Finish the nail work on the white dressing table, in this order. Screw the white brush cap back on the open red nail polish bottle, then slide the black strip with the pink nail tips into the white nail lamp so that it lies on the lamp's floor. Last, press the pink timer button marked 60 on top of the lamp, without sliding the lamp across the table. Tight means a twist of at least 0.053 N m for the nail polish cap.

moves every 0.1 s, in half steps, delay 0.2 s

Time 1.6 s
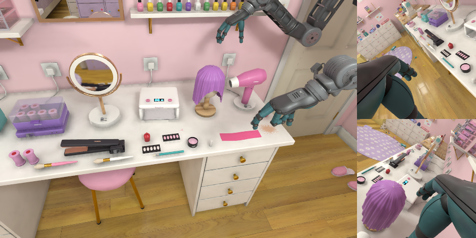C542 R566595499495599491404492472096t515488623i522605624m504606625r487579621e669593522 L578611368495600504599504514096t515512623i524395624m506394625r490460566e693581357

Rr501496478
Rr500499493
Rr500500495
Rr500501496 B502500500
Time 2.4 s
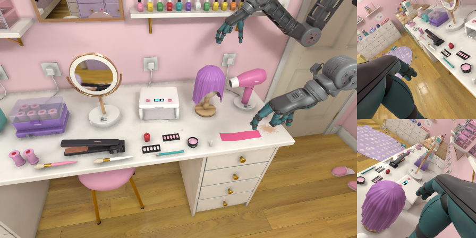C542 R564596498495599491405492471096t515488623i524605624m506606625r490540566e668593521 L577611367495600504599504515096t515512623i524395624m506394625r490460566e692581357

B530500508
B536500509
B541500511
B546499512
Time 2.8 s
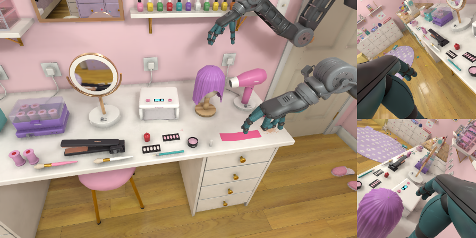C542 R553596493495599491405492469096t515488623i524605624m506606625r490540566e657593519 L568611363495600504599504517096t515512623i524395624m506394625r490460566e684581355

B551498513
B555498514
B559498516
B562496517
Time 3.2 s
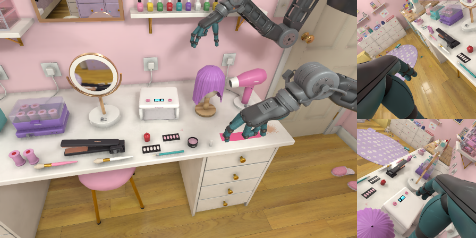C542 R531595483495599490406492466096t515488623i524605624m506606625r490540566e636593513 L552611354495600504598504520096t515512623i524395624m506394625r490460566e669581351

B565495517
B568495517
B570493518
B572492519
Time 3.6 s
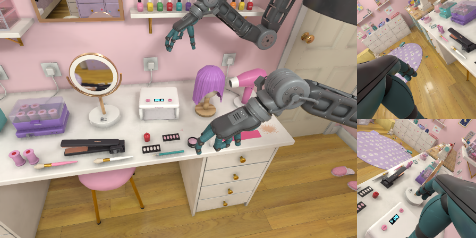C542 R503595470496599490408492461096t515488623i524605624m506606625r490540566e607593506 L530611342495600504597504525096t515512623i524395624m506394625r490460566e648581345

B573491519
B573489519
B572489519
B572488519
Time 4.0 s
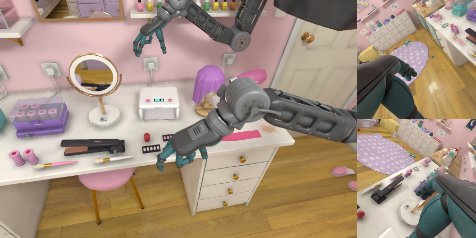C542 R471595455496599490411492456096t515488623i524605624m506606625r490540566e573593497 L505611329495600503595504531096t515512623i524395624m506394625r490460566e623581339

B571487518
B569487518
B566486518
B564485517
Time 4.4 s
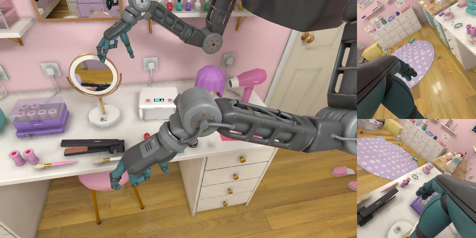C542 R440595441497599490413492451096t515488623i524605624m506606625r490540566e539593487 L481611317494600503593504536096t515512623i524395624m506394625r490460566e598581332

B561485516
B557485515
B552486514
B548487513
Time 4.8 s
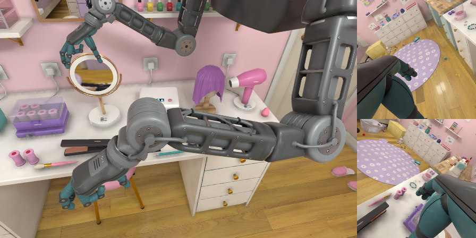C542 R412595428497599490416492447096t515488623i524605624m506606625r490540566e508593479 L459611306494600503591504541096t515512623i524395624m506394625r490460566e575581327

B544487512
B539488511
B534490509
B528491508
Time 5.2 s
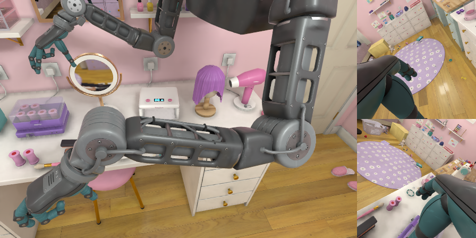C542 R391595418498599490418492444096t515488623i524605624m506606625r490540566e485593472 L443611298494600503590504544096t515512623i524395624m506394625r490460566e558581324

B522492506
B517495504
B511497503
B505498502
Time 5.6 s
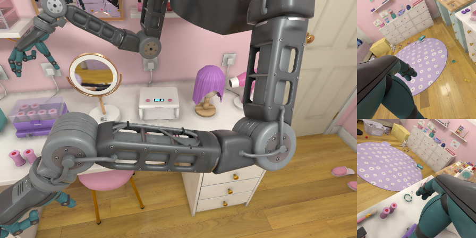C542 R380595413498599490419492442096t515488623i524605624m506606625r490540566e471593468 L434611294494600503589504546096t515512623i524395624m506394625r490460566e547581321

hold
hold
hold
hold
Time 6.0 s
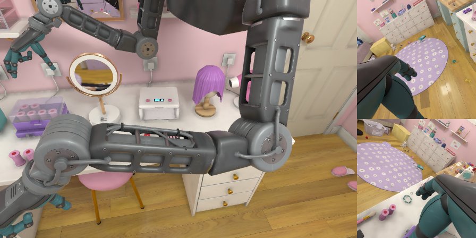C542 R378595411498599489419492441096t515488623i524605624m506606625r490540566e467593467 L433611292494600502589504546096t515512623i524395624m506394625r490460566e545581321

R504500495e498500506 L512504510499500502500t500499500
R508498488502502501500t500501500i500499500e497500513 L526510522i500502501
R517498480502506501500m500499500e496500517 L547520543498500506500t500495502i500505502m500503501
R523496470502510501500i500497501m501500500e496500517 L564524558496500507500t500496501i500504501m500505500
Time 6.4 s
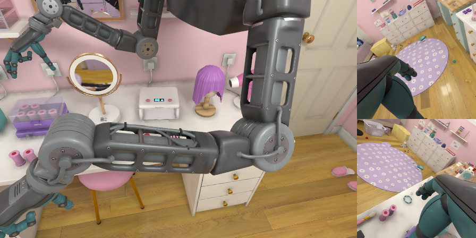C542 R378595411498599489419492442096t515488623i524605624m506606625r490540566e467593468 L435611294494600502588505546096t515512623i524395624m506394625r490460566e546581321

R534496458503512503500t500502501i500498501m500497500e491498519 L579530568496502507500t500493502m500502500
R539496446503514505500t500505501i500496501m500495500e484496518 L582530570497502510500t500488502i500504501m500503500r500500498
R549498437505514507500e476494519 L582532573497500510500t500497501i500501500m500501500r499500500
R559504432508514507500t500507502m500499501e467492514 L581534572497500510500t500490501i500505501m500506500r500500499
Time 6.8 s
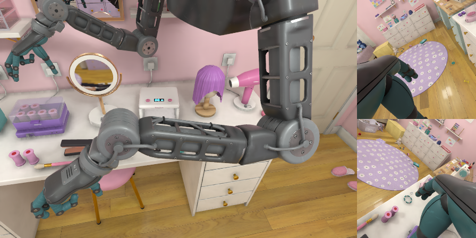C542 R384595403495600492415492448096t515489623i524603625m506605625r490540566e466592472 L449617306488599499588511546092t515506625i524399626m506397626r490460566e563583328

R564512431511514509500t500520503i500492502m500492501r500500498e465490504 L578532572496502507500t500503499i500502499m500504500r500500501
R569522435511512512500t500505500i500496500m500495500r500500501e477494490 L581532572496502507500t500501498i500502499m500504499
R572534444514508515500t500499498m500497499r500500501e482494487 L579532573496500507500t500503499i500501499m500504500
R573546452517502514500t500493498m500496500r500500501e488496487 L581532575498500506500t500496500i500502500
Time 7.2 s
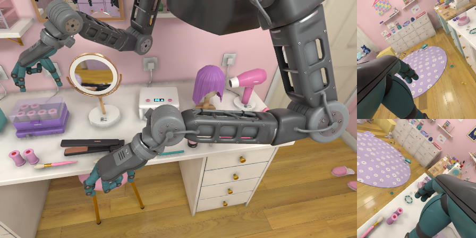C542 R397596389489599499411489456079t515503627i524596627m506598626r490540565e460591474 L466623322481598496588519545081t515499626i524404626m506402626r490460565e585580342

R570556465518498516500t500500499i500498499m500496500e505500488 L576530574499500504500t501480501i500510501m500511500r500500498
R570566473519494514500t500504500i500497500m500495500e521506491 L576530574500500503500t500497500i500505500m501505500r500500501
R568572485521490515500i500496500m500496500e523508498 L577530577t500500499i500503500r500500501
R562576495521486515500t500505500 L575532578t500499499i500502500m500504500r500500501
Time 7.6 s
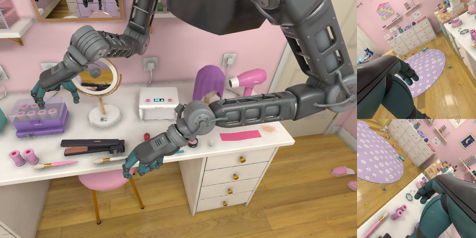C542 R412607380477597512412485456078t515500624i524594626m506593626r490540566e458590471 L483630338477597495587523544066t516491626i524410626m506410625r490460565e602572361

R558580503521484515500t501518500i500491500m500491499r500500498 L572530578501502498500t501483499i500508500m500510499r500500497
R553576506521484515500t500503500i500496500m500497500r501500500 L568528574503502497500t500497500i500503500m500504500r500500499
R540558506516488512500t500502500i500499500m500498500r500500501 L551522554t499501500i500498500r500500501e514454554
R525538505510492506500t499493500i500501500m500502500r500500501 L533516539503500497500t499508500i500499500r500500502e515474497
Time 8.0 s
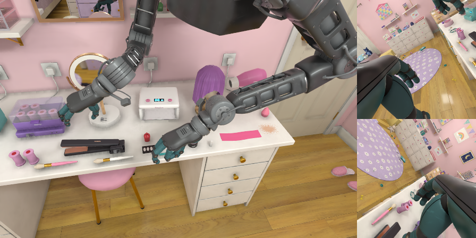C542 R425624379465590524418483445060t515512625i524587626m506586625r490540565e463592472 L500636355477597495587523544053t516484625i523415626m506417625r490460565e612558381

R516528500506494505500 L523510528501500496500e524488436
R516526500506494505500 L523510522e524490420
R519528503507494504500 L523510525501500498500e516492435
R519528506507494504500t500501500i500498500m500498500 L525510529503500497500t500498500i500503500m500502500e512492447
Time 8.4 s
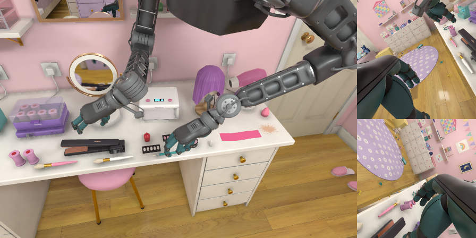C542 R430632380458586529423483438065t515507625i524588626m506587625r490540566e465592473 L507639363479598496588520544060t515491625i523415626m507416625r490460566e616551382

R532548506513490509500t500505500m500497500r500500499 L539516547504500495500t500494500i500501500m500503500r500500499e511488441
R547570509518486513500t500502500i500498500r500499500 L558522568505500491500t500497500i500502500m500503500r501500500e510486443
R556582511521482515500t501507500i500496500m500496500r500500499 L568528580506500490500i500500499m500501500r501500500e505488457
R556580514521482515500t500501500i500498500m500499500r500500501 L569528583506500490500t501490499i500506499m500506499r500500499e504492474
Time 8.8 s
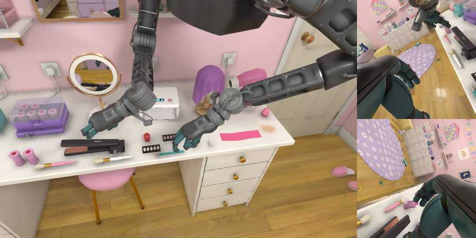C542 R435641382451581533428484432061t515509625i523586626m506585625r490540566e467593473 L515642372482598498588517544056t515488625i523416626m506418625r490460566e619549369

R559570517521482515500t500505500i500498500m500497500r500501500 L566528583506500490500t500498500i500503500m500504500r499500500e498502475
R564562524521480515500t500498500m501500500 L566528583505500488500t500496500i500505500m500505500e492516469
R569548533519478514500 L566532580505502488500t500498500i500502500m500501500e485526471
R571534540516478512500m500501500 L562538575503502487500t500489498i500505499m500504499r500500498e480534477
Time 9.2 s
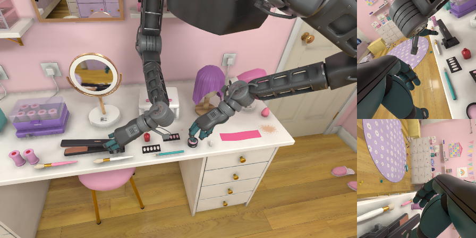C542 R448657385437568537440488421055t515513625i523583626m506582625r490540566e472593470 L530648390489599502589508545046t516482624i523420625m506422625r490460565e620548362

R565520540512480510500 L551542560499500489500t500499500i500501500m500501500r500500501e475540489
R555512534511484509500 L537546543495500490500t500492499i500505500m500506500r500500499e473544498
R537504524508488507500 L522538527495500493500t500505501i500501501m500500501r500500501e477536502
R522502514505492504500 L511526515497500495500e485522503
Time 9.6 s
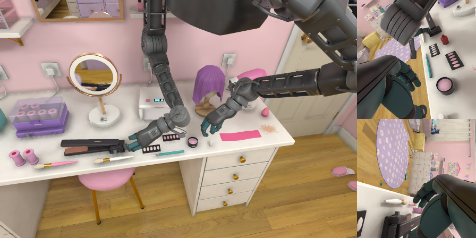C542 R462663393426558534454493411057t515511625i523583626m506583625r490541566e477594472 L542656405497600502590502544038t515477624i523424625m506425625r490460565e616555357

R509502508 L505512507e493510502
hold
hold
L500500500
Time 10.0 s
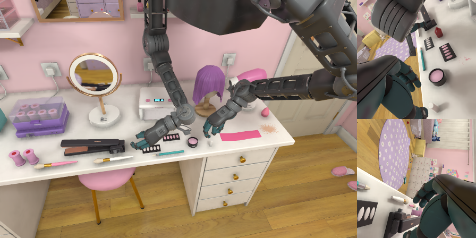C542 R466664396423555532459494409057t515511625i523583626m506583625r490541566e478594475 L545661408500600500590500544040t515481625i523425626m506425625r490460566e612560358

hold
L500506500
L500512500t500499500i500501500m500501500
L497526500t500494499i500503499m500503499
R502500501 L497538500t500496500i500504500m500504500
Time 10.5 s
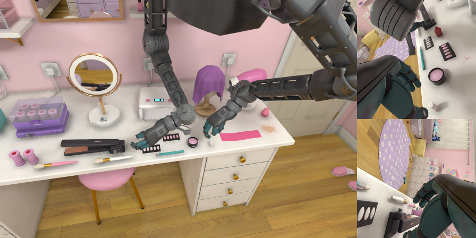C542 R466664396423555532459494409057t515511625i523583626m506583625r490541566e478594475 L545662408500600500590500544041t515481625i523425626m506425625r490460566e612560358

R509500505502498501500 L499542502t500495499i500503499m500502499
R521504513503494503500 L499542502t500499500i500502500m500502500
R537510527506488505500 L499538502t500496500i500502500m500502500
R550516540509482508500 L499530502t499501501i500501501m500501501
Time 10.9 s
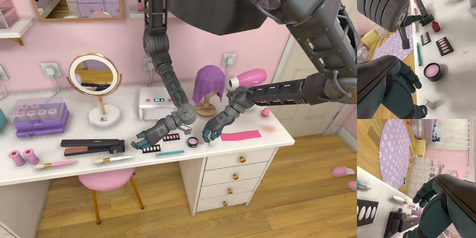C542 R468664397422554531460495409057t515511625i523583626m506583625r490541566e479594475 L545670408500600500590500544032t516476624i523429625m506429625r490460566e609564360

R555526550509476511500 L502518501t500495500i500502500m500502500
R547536553508476509500 L503510500t500497500i500504500m500504500
R530542547506480505500 L500506500t500495500i500506500m500505500
R518542537503484503500 Lt500496500m500505500
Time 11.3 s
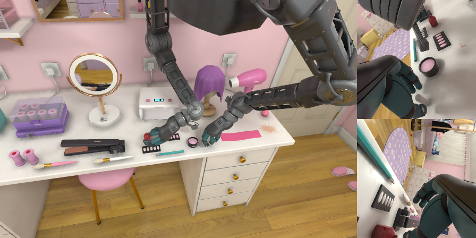C542 R478668405415547522474498404057t515511625i523583626m506583625r490541566e481594479 L545675408500600500590500544028t515474624i523431625m506431625r490460566e607567362

R509532523500490500500 Lt500496500i500505500m500505500
R505520512500494500500 Lt500496500i500506500m500505500
R500510506 Lt500496500i500506500m500505500
Lt499496500i500506500m500505500
